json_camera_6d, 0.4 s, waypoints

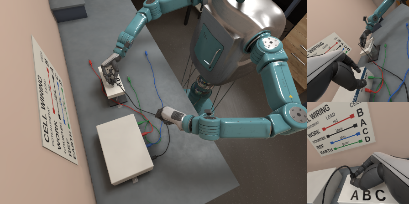R -204 -103 841, 18 98 2, -98 18 -12, 1, tips 16 35 124, 16 57 126, 6 45 63. L 38 74 728, -36 32 88, 80 59 11, 13, tips 15 -27 125, 15 -66 125, 7 -44 74. Base. Camera 1711, 6 -50 -87
{"right": {"position": [-0.204, -0.103, 0.841], "rotation": [0.122, -0.005, -0.993, -0.976, 0.180, -0.121], "gripper": 0.001, "thumb": [0.016, 0.035, 0.124], "index": [0.016, 0.057, 0.126], "middle": [0.006, 0.045, 0.063]}, "left": {"position": [0.038, 0.074, 0.728], "rotation": [0.479, -0.746, 0.463, 0.802, 0.587, 0.115], "gripper": 0.013, "thumb": [0.015, -0.027, 0.125], "index": [0.015, -0.066, 0.125], "middle": [0.007, -0.044, 0.074]}, "base": [0.000, 0.000, 0.000]}

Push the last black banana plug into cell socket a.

{"right": {"position": [-0.203, -0.098, 0.850], "rotation": [0.121, -0.002, -0.993, -0.976, 0.180, -0.119], "gripper": 0.000, "thumb": [0.017, 0.062, 0.112], "index": [0.021, 0.030, 0.113], "middle": [0.006, 0.045, 0.062]}, "left": {"position": [0.038, 0.075, 0.727], "rotation": [0.490, -0.742, 0.457, 0.797, 0.594, 0.109], "gripper": 0.013, "thumb": [0.015, -0.027, 0.125], "index": [0.015, -0.066, 0.125], "middle": [0.007, -0.044, 0.074]}, "base": [0.000, 0.000, 0.000]}
